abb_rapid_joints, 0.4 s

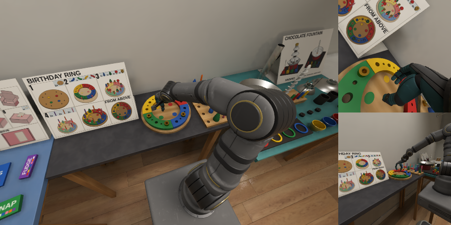R joints 79 18 86 125 -47 21 31, 477 22 82, 1 -4 -100, 99 13 0, 37, tips 13 15 105, 18 64 105, 3 64 105. Torso joints 450. Base. Camera 12 134 617, 60 -20 -78, -32 -95 0
MoveAbsJ [79.1,17.9,85.5,125.0,-46.7,21.0,31.4], vmax, fine, tool0;
g_MoveTo 37.1;
Set_thumb [13.0,14.5,104.7];
Set_index [17.8,64.2,105.1];
Set_middle [3.1,64.2,105.4];
Set_torso [449.9];
Set_base [0.0,0.0,0.0];

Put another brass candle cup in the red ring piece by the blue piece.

MoveAbsJ [85.5,33.2,80.0,116.1,-50.5,26.8,18.0], vmax, fine, tool0;
g_MoveTo 37.2;
Set_thumb [13.1,14.3,104.7];
Set_index [17.7,63.6,105.1];
Set_middle [3.1,64.3,105.4];
Set_base [0.0,-0.1,0.0];
